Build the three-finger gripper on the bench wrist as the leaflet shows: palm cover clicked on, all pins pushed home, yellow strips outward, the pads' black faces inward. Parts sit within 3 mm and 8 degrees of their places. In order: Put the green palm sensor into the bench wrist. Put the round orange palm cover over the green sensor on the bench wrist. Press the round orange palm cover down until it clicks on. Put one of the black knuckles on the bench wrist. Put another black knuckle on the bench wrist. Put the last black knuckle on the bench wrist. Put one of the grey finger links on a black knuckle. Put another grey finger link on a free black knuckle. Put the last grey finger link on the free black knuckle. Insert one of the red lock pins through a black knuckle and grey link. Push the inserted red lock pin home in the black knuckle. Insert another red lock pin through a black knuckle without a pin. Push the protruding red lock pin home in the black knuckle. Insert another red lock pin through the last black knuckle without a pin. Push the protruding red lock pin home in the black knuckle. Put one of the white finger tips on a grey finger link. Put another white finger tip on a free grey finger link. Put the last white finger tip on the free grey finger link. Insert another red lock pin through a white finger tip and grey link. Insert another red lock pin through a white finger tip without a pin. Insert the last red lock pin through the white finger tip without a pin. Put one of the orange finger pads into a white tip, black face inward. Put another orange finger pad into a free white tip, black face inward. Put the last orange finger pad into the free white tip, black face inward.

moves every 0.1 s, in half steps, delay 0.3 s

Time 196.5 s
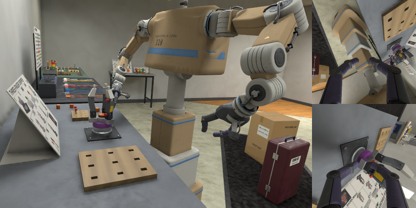C514 R446580523507557418537423449026t500479646i500521646e445509627 L550560407472572563406466497025t500521646i500480647e589472403

R422484542499438520500
R429484539499444524500
R431482538501448530500
R428482541503448535500
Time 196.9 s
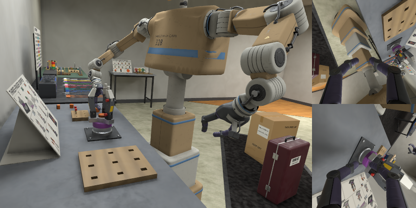C514 R428580533538563432566430473026t500479646i500521646e430502615 L550560407472572563406466497025t500521646i500480647e589472403

R422484548507448545500
R422488548514452551500
R426494551521458554500
R429502550530462555500
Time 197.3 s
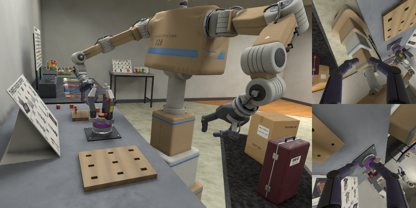C514 R412577542548572449584446503026t500479646i500521646e419494598 L550560407472572563406466497025t500521646i500480647e590472403

R436512545538468554500
R446520537544474551500
R455532528549478547500
R468538521547482537500
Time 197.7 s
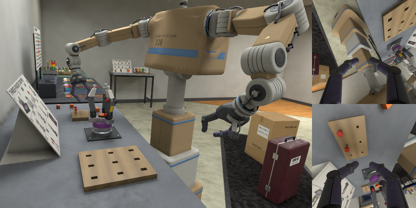C514 R394577554528593475594479526026t500479646i500521646e415485596 L550559407472572563406466497025t500521646i500480647e590472403

R484532513536488527500
R496522506524494518500
R501512502
hold
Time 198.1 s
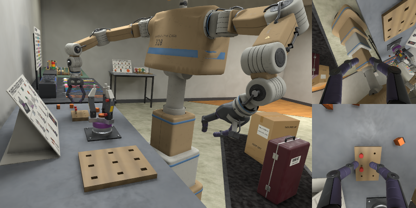C514 R383583561498599510592498538026t500479646i500521646e414486588 L550560407472572563406466497025t500521646i500480647e590472403

hold
hold
R499508503503500501500
R500518504
